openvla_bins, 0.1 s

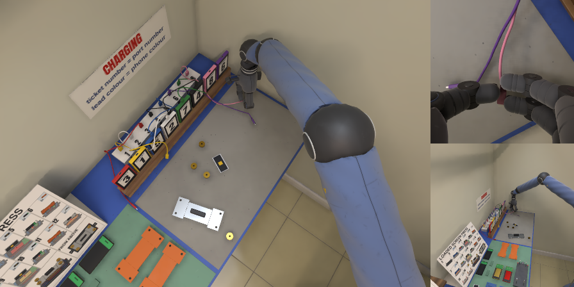R 122 -178 1157, 1 48 88, -18 -86 47, 2, tips 0 -14 158, 15 7 160, -15 13 160. Base. Camera 1880, 1 -35 -94

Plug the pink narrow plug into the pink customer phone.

128 128 127 128 128 128 0 128 128 128 128 128 128 128 128 128 128 128 128
